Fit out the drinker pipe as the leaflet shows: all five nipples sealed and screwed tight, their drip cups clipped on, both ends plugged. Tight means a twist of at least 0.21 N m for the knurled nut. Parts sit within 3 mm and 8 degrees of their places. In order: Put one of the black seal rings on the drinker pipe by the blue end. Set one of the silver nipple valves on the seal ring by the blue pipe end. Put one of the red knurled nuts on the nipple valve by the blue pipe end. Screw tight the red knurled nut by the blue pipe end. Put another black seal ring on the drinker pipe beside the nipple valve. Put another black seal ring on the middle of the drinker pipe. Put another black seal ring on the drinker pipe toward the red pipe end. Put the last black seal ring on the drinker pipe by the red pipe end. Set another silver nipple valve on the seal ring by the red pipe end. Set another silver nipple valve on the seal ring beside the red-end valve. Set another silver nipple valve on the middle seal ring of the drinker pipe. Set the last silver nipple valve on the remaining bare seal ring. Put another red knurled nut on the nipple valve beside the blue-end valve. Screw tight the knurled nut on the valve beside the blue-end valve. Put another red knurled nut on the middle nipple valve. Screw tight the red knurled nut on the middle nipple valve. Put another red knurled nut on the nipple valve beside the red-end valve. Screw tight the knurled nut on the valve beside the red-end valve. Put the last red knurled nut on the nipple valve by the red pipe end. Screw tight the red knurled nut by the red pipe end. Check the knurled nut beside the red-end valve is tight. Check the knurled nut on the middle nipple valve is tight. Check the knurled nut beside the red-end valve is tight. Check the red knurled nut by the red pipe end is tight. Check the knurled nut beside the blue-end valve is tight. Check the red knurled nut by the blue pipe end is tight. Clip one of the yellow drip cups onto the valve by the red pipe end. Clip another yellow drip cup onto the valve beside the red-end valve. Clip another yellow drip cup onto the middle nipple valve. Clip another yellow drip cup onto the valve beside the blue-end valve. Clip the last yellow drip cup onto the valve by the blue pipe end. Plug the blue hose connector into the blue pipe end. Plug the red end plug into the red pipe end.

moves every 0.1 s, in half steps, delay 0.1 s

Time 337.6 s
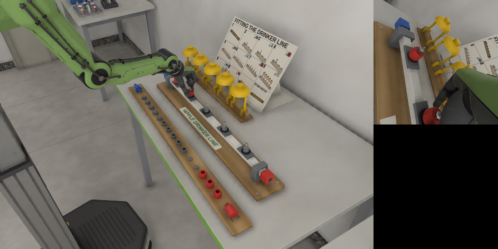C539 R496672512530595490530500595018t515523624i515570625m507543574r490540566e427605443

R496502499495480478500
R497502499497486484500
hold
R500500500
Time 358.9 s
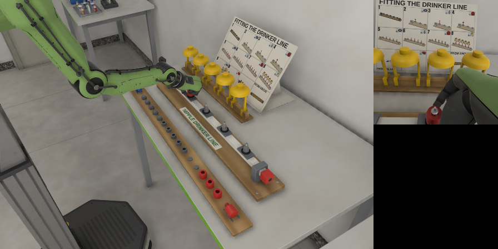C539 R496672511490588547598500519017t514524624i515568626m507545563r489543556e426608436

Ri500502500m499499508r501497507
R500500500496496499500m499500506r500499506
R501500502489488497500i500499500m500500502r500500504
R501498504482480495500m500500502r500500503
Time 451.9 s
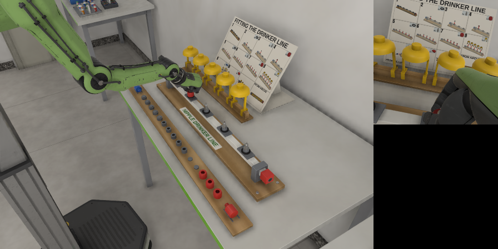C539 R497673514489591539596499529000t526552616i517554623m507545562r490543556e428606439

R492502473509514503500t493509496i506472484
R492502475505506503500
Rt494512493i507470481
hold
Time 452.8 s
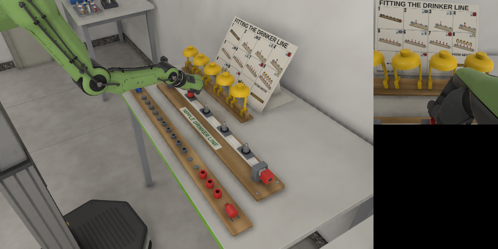C539 R498672514491587549598499519000t527557615i517550623m507545562r490543556e427607437

R489492478t498503498i501493497
R489482478t500499500i500501500
R490474480t500497500i500501499
R490474482t499495501i500499499
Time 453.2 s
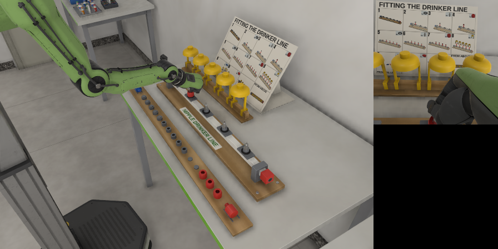C539 R498670512491587548598500519000t528557615i517554625m507545562r490543556e426608436

R492476494t495486505i499507500m500499503r500499503
R495480504t492472508i499518501m500499504r500499505
R498488507t491472507i499518501m499499508r500499505
R499496503t492479504m499500505r500499505
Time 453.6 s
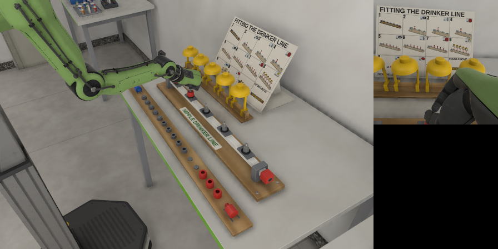C539 R497665511490587548598500519004t522536622i516566625m507544566r490542560e424608434

Rt495489502m500500506r500499505
Rt497494501m500500504r500499504
R501500497t498497500i499501500
R500498500t499497500i500503500
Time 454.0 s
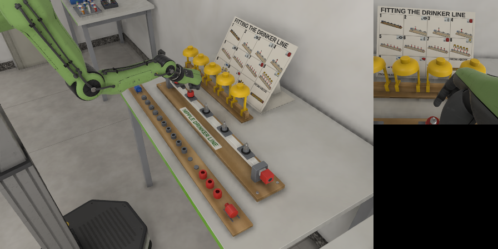C539 R496665511490587548598500519023t516520624i516573625m506544573r490541565e424609434

R499490498t499497500m500500501
R498480494i500502500
R495474478501504502500
R490474461499506503500t500499500
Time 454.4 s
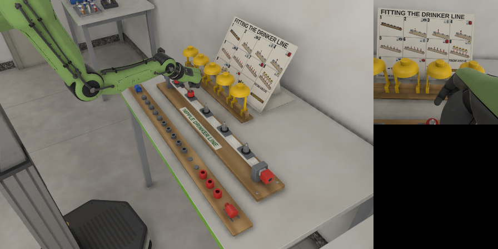C539 R496662510490587548598500519028t515518624i515576625m506544574r490541566e423609434

R489474445497508503500
R493476431495510504500
R500484418491512505500
R506496412489514505500
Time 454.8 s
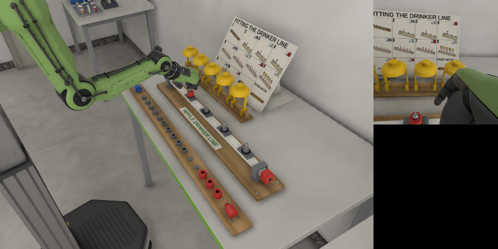C539 R495657498491588546599503513028t515517624i515576625m506544574r490541566e419611425

R513504412487512504500
R515506412486510502500
R515508412484508501500
R514510410484508501500
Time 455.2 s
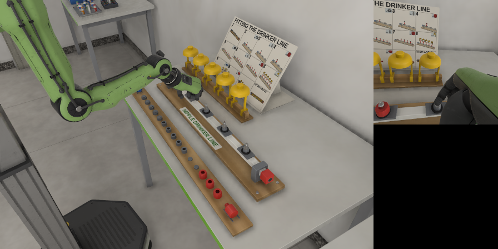C539 R497658479492592538600507504028t515517624i515576625m506544574r490541566e420611413

R514508410483506499500
R513508408480504498500
R513508408480502498500
R516508409480502498500
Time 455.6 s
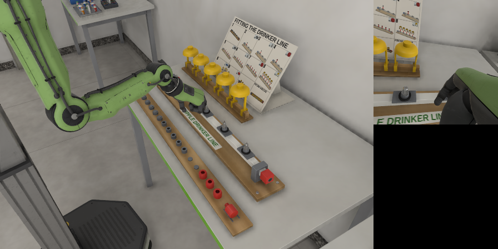C539 R500660460494596527600506499028t515517624i515576625m506544574r490541566e422610400

R516508409482504497500
R516508409482504497500
R514510410482504497500
R513512408482504497500
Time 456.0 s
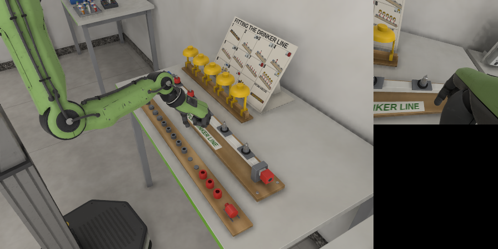C539 R503662441497599514600503496028t515517624i515576625m506544574r490541566e425606387

R515510407485508498500
R516510409487510498500
R515522420489504497500
R513538433491498499500
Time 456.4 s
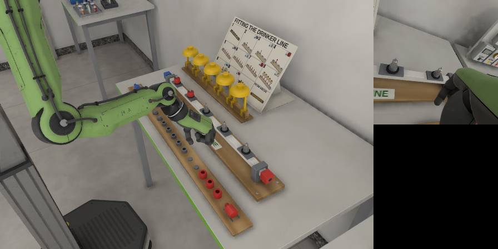C539 R506664422499600504600501491028t515517624i515576625m506544574r490541566e427600375

R507550456494490500500
R502552480496486499500
R499544496497486499500
R498532501500490500500
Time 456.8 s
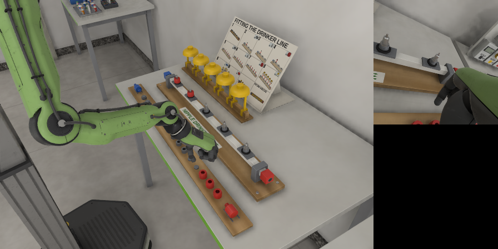C539 R507674414499600500600501498028t515517624i515576625m506544574r490541566e427599373

R499518503
R501506502500498500500
hold
hold
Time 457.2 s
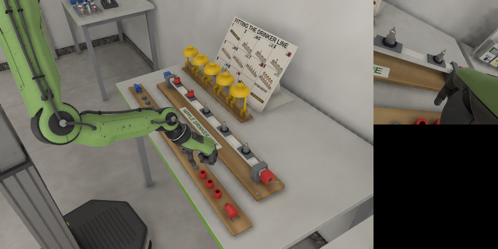C539 R507678415500600500600500502028t515517624i515576625m506544574r490541566e427600375

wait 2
R497510499500498500500t500502500i500499500
R497518499500496500500t500507499i500494499m500500499r500500499
R498524501500496500500t500502500i500499500m500499500r500500501
R501524502500496500500t500506499i500495500m500500499r500500499
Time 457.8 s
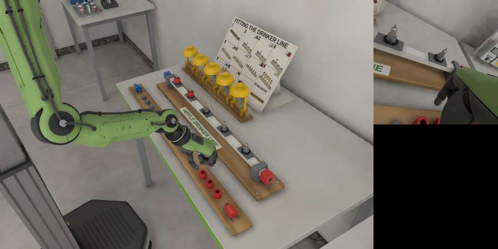C539 R506679415500600500600500503025t515519624i515574625m506544574r490541565e427601375

R501526502500494500500t500499501i500500501m500500501r500500501
R500526500t500504500i500496500m500501500r500499500
R499526498500496500500t500498500i500501500m500500501r500500501
R497524499500496500500t500498500
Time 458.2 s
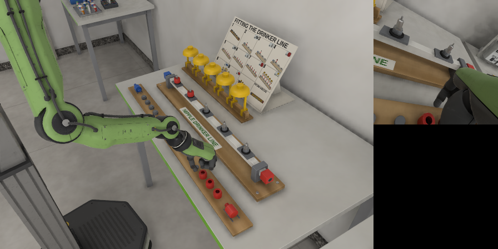C539 R507685415500600500600500506021t515522624i515572625m506544574r490540566e427602379

R498522501500496500500
R498520501
R501512502
R500504500
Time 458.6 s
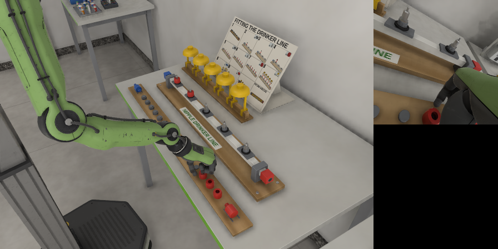C539 R506690415500600500600500509023t515521624i515573625m506543574r490540566e427603381

hold
hold
hold
Rt500504500i500497500
Rt500505500i500496500
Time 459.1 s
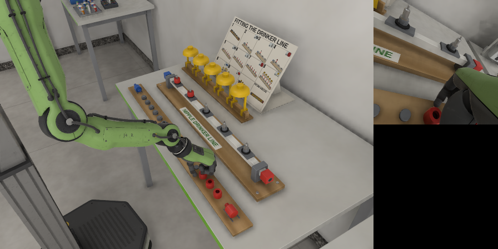C539 R506690415499600500600501509023t515521624i515573625m506543574r490540566e427603382

Rt500505500i500496500
Rt500504500i500496500
Rt500504500i500496500
Rt500504500i500496500
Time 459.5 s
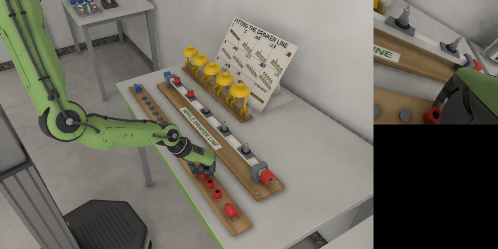C539 R506690415499600500600501509014t515527624i516568625m506543574r490540566e427603382

Rt500504500i500496500
Rt500503499i500497499m500500499
Rt501508498i501492498m500500497r500500497
Rt501513496i502487496
Rt501513496m500500497r500500497
Rt501514496i502486496m500500497r500500497
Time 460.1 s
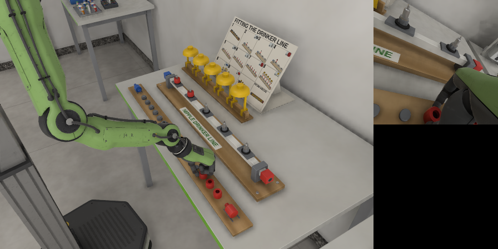C539 R506690415499600500600501509011t515529624i516565625m506543572r490541564e427603382

Rm500500497r500500497
Rm500500497r500500497
Rm500500497r500500497
hold
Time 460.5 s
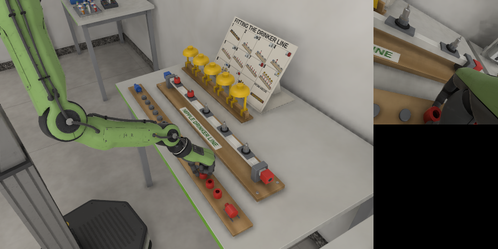C539 R506690415499600500600501509010t515529624i516565625m507544568r490541560e427603382

R500490500m500500497r500501497
R500480500500502500500
R500464500500504500500
R499452503500508500500m500501498r499501499
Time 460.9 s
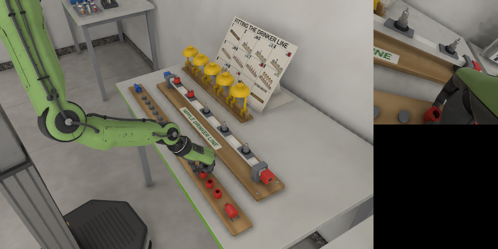C539 R506688415500600500600500508010t515529624i516565625m507544565r490541557e427603380

R499438511500508500500
R499430523500508500500
R496432543500502500500
R494438561500496500500
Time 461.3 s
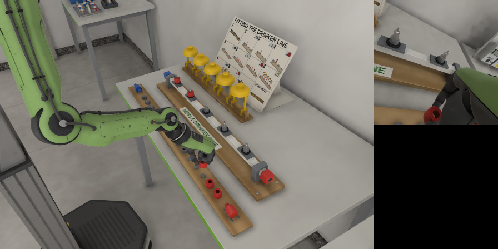C539 R506676417500600500600500503011t515529624i516565625m507545563r489542556e426600375

R494444575500490500500
R494448583500488500500
R497452585500484500500
R499456586500482500500
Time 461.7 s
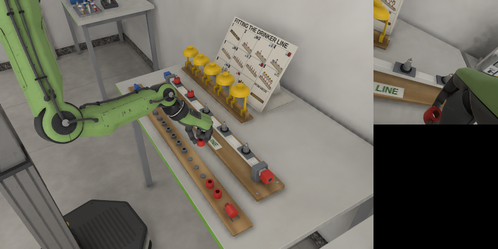C539 R505664430500600500600500508011t515529624i516565625m507545563r489542556e427603380

R502464587500480500500
R503474591501480502500
R508486594501478502500
R512496595500476500500
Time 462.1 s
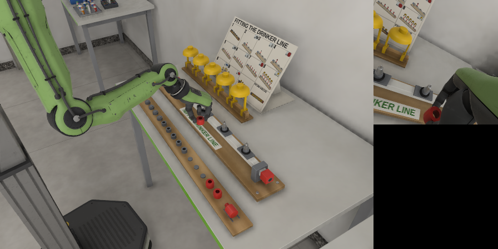C539 R506657448500600500598500522011t515529624i516565625m507545563r489542556e428607393

R515500596500476500500
R514500594502476499500
R514498592502478499500
R511500584502480499500
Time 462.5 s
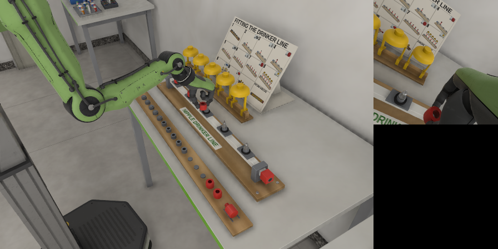C539 R509656467499600500593501538011t515529624i516565625m507545563r489542556e431609410

R510506568500484500500
R508514552500488500500
R504520528
R501522510502498499500
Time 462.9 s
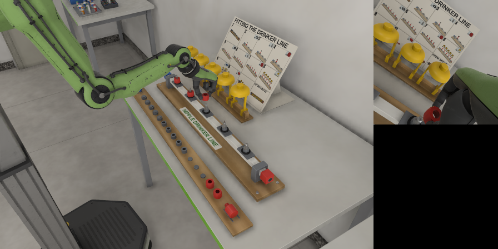C539 R511657482499600500587501548011t515529624i516565625m507545563r489542556e435608422

R500516500
hold
hold
hold
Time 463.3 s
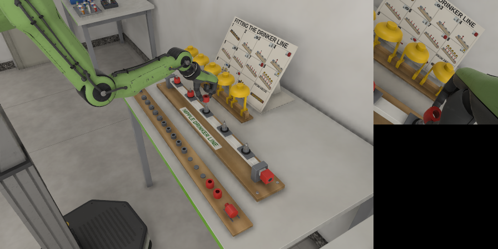C539 R512660483500600500587500549011t515529624i516565625m507545563r489542556e435608424

R499508498
R501514497
R501518497
R500518500
R500520500500498500500
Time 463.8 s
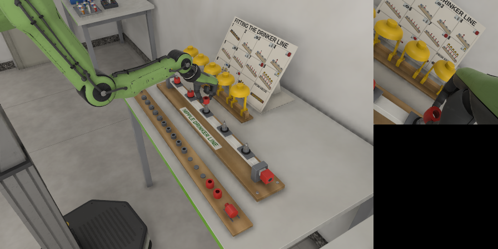C539 R512663483500600500587500549011t515529624i516565625m507545563r489542556e435608424

R500518500t502513496r500501500
R500516500
R501516502
hold
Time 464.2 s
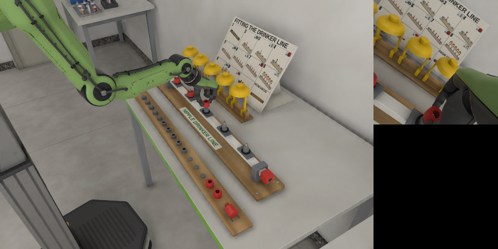C539 R512667483500600500587500550011t516529624i516565625m507545563r489543556e435607424

hold
hold
hold
R499504498
R499508498
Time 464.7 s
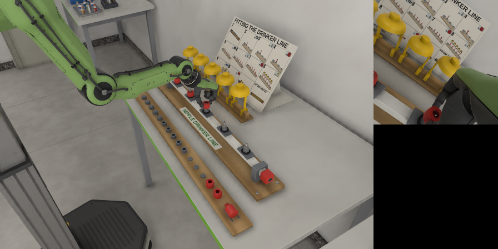C539 R512668483500600500587500550011t516529624i516565625m507545563r489543556e435607425

R499510498
R500508500
R501508502
R501508502
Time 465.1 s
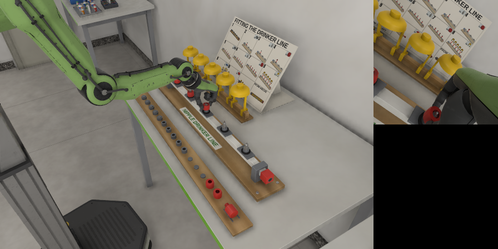C539 R512670483500600500587500550011t516529624i516565625m507545563r489543556e435607425

R500510500
R500508500
hold
R500504500
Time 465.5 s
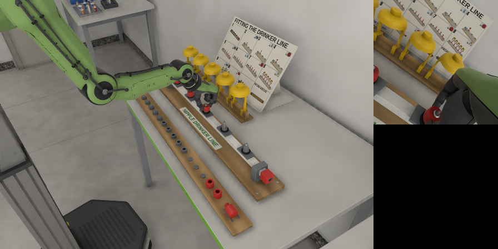C539 R512671483500600500587500550011t516529624i516565625m507545563r489543556e436607425

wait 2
R499504498501504502500
R501504497506510505500
R501504497508514506500
R501504497510518505500
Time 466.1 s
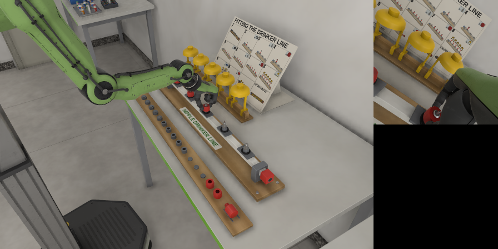C539 R512671483499600502588500547011t516529624i516565625m507545563r489543556e436607425

R501504496513520507500
R501504496514522506500
R501504496514522506500
R501504496516522505500
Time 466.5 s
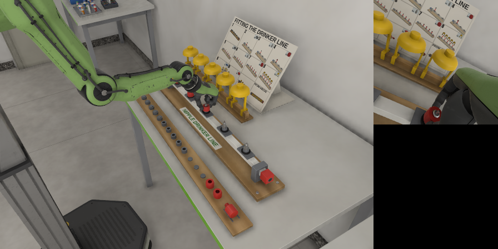C539 R512671483496599511594500535011t515529624i516564625m507545563r489543556e435607424

R501504496516522505500
R501504496516522505500
R499504496518520503500
R499504496520520502500
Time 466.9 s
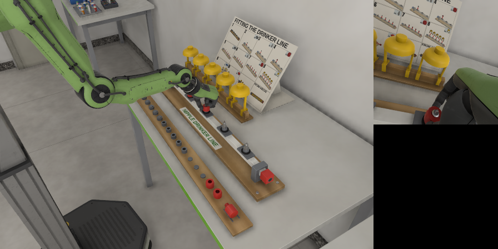C539 R512671483495597523598500521011t515529624i516564625m507545563r489543556e434608422

R499504496520520502500
R499504496520520502500
R499504496520518502500t503514496i501488496
R499504496517516501500
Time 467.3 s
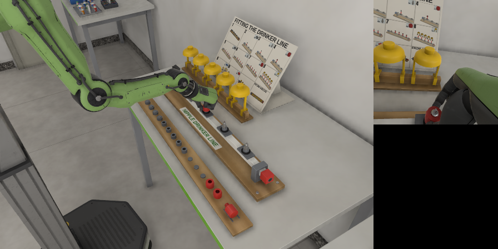C539 R512671483497593537600500507011t515529624i516565625m507545563r489543556e432609419

R499504496515512502500
R499504498513510500500
hold
hold
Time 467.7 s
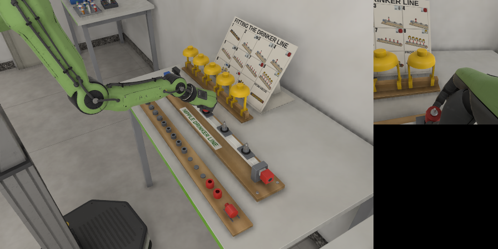C539 R512672483501588547600500498011t516529624i515565625m507545563r489543556e430609417

hold
Rt501507499i501494499
Rt499500500i500500501
Rt500499500i500501500
R500502500t500497500i500502500
Ri500503499
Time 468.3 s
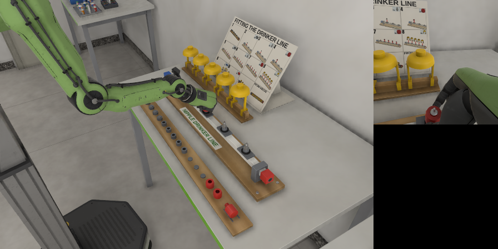C539 R512672482501588548600500497014t515527624i515566625m507545563r489543556e430609417

hold
Rt500498500m500499503r500499503
Rt500498500m500499507r501498506
R501498502496496499500i500501501m500498507r501497507
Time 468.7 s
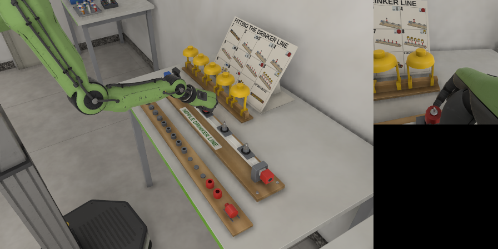C539 R512672482501588547600500497017t515525624i515569625m507544565r489543558e430609417

R501498502485490500500m500500506r500498506
R501496504479482500500t500499500m500500504
R502498506475478499500r500500502
R502498508474476498500i500501500m500500502
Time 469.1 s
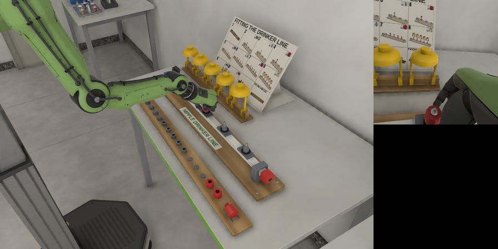C539 R512672482498593538600500506018t515523624i515570626m507543572r490540565e431609418

R502500506476474497500r500500501
R501498504475474495500
R499498503477472494500
R499498504479472494500
